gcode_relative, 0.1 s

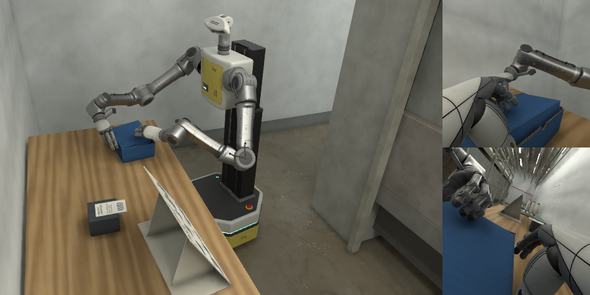R 696 1 50, -16 39 -91, 21 91 36, 79, tips 11 4 134, 25 99 136, 7 98 135, -11 44 71. L 531 58 101, -13 -74 -66, -81 46 -36, 86, tips 10 0 134, 25 -102 135, 6 -102 135, -11 -103 131. Base. Camera 1156 1636 1009, -49 -71 -50, -84 54 5

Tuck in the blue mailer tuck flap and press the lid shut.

T1 G91 G1 X0.0 Y0.0 Z0.0 A0.0 B0.0 C0.0 S78.5
T2 G91 G1 X-0.3 Y-0.7 Z-1.6 A-0.2 B-0.6 C0.0 S85.8
